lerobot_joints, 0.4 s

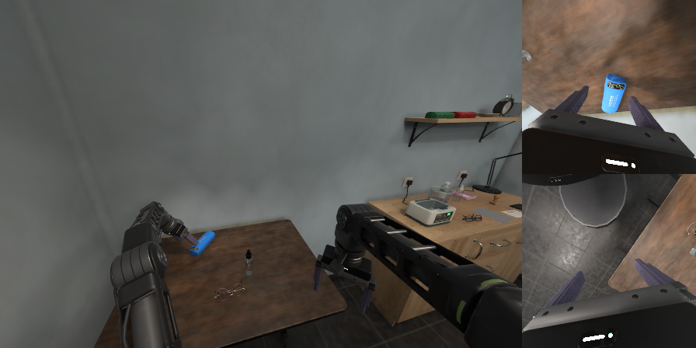R joints -46 29 -12 83 -11 81 38, 461 37 237, 0 0 -100, 0 100 0, 110. L joints 60 36 2 50 15 66 -57, 461 722 117, 46 -4 -89, -13 98 -12, 88. Torso joints 441. Camera 52 50 740, 80 48 -35, 52 -86 0
{"right_j1.pos": -46.3, "right_j2.pos": 29.1, "right_j3.pos": -12.0, "right_j4.pos": 82.7, "right_j5.pos": -10.6, "right_j6.pos": 80.6, "right_j7.pos": 38.0, "right_grip.pos": 100, "left_j1.pos": 60.0, "left_j2.pos": 35.6, "left_j3.pos": 2.3, "left_j4.pos": 50.4, "left_j5.pos": 14.6, "left_j6.pos": 66.0, "left_j7.pos": -56.8, "left_grip.pos": 80, "t1.pos": 441.2}

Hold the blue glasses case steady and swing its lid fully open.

{"right_j1.pos": -46.3, "right_j2.pos": 29.1, "right_j3.pos": -12.0, "right_j4.pos": 82.7, "right_j5.pos": -10.6, "right_j6.pos": 80.7, "right_j7.pos": 38.0, "right_grip.pos": 100, "left_j1.pos": 60.8, "left_j2.pos": 48.9, "left_j3.pos": 4.7, "left_j4.pos": 35.1, "left_j5.pos": 18.5, "left_j6.pos": 64.9, "left_j7.pos": -56.8, "left_grip.pos": 80, "t1.pos": 441.2}
